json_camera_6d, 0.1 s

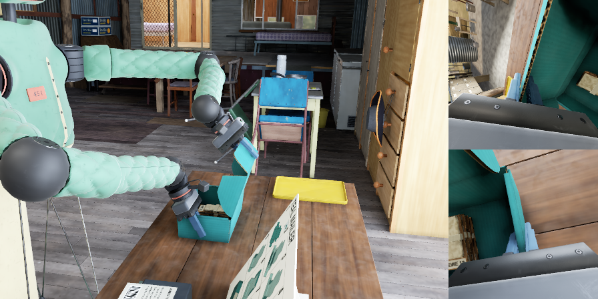R -66 246 1264, 45 88 18, -20 29 -94, 9. L 87 23 1314, 70 71 8, -69 64 35, 14. Base. Camera 646, 1 -95 -30
{"right": {"position": [-0.066, 0.246, 1.264], "rotation": [0.872, -0.382, -0.305, -0.199, 0.293, -0.935], "gripper": 0.009}, "left": {"position": [0.087, 0.023, 1.314], "rotation": [-0.198, 0.294, -0.935, -0.689, 0.636, 0.346], "gripper": 0.014}, "base": [0.000, 0.000, 0.000]}

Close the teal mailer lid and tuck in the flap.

{"right": {"position": [-0.066, 0.248, 1.265], "rotation": [0.873, -0.383, -0.302, -0.196, 0.292, -0.936], "gripper": 0.000}, "left": {"position": [0.097, 0.031, 1.315], "rotation": [-0.198, 0.298, -0.934, -0.546, 0.757, 0.358], "gripper": 0.013}, "base": [0.000, 0.000, 0.000]}
